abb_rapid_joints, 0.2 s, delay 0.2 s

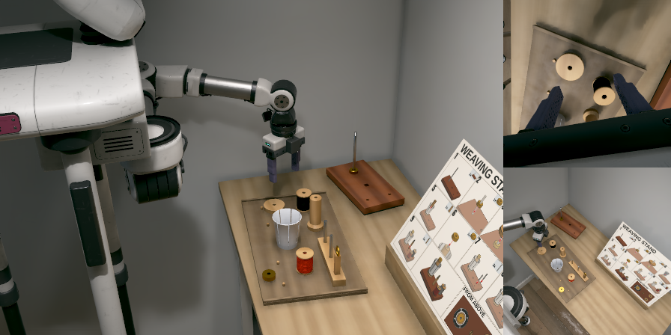R joints -96 100 94 116 83 82 41, 589 271 953, 0 0 -100, 87 50 1, 72. Torso joints 679. Base. Camera 223 -1185 1857, 16 85 -51, 98 -21 -4
MoveAbsJ [-95.8,100.4,93.9,116.2,82.7,81.9,40.7], vmax, fine, tool0;
g_MoveTo 72.5;
Set_torso [679.2];
Set_base [0.0,0.0,0.0];

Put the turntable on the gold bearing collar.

MoveAbsJ [-99.0,97.7,99.1,121.5,88.4,78.1,38.3], vmax, fine, tool0;
g_MoveTo 74.4;
